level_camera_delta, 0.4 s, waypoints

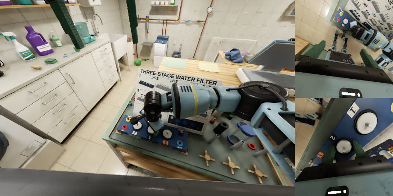R 22 486 251, 0 100 0, -58 0 82, 55. L -87 59 234, 8 100 -5, 100 -7 6, 110. Base. Head 3 45. Camera 1394, 0 71 71, 100 0 0

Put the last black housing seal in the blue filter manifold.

R501502501500500500491 L500500500 B500500500
